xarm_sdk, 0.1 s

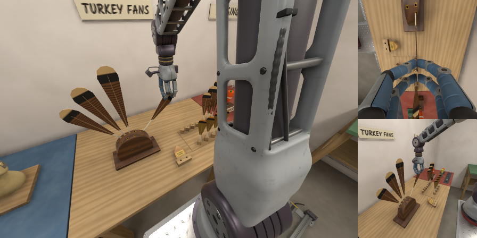R 750 -71 296, 1 0 -100, 100 -1 1, 0, tips 19 -6 145, 18 5 146, -18 5 146, -18 -6 146. Base. Camera 276 147 590, 65 -38 -65, -51 -86 0
arm.set_servo_cartesian([749.8, -71.5, 295.8, 179.6, 0.2, 89.5])
arm.set_gripper_position(0)
arm.move_thumb(18.6, -6.0, 145.2)
arm.move_index(18.4, 5.0, 146.1)
arm.move_middle(-18.4, 4.8, 145.7)
arm.move_ring(-18.4, -6.3, 145.6)
base.move(0.0, 0.0, 0.0)

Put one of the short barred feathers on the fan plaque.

arm.set_servo_cartesian([750.1, -71.1, 295.6, 179.6, 0.1, 89.4])
arm.move_thumb(18.6, 19.8, 127.9)
arm.move_index(18.4, -34.5, 114.6)
arm.move_middle(-18.4, -33.7, 116.3)
arm.move_ring(-18.4, 32.4, 116.7)
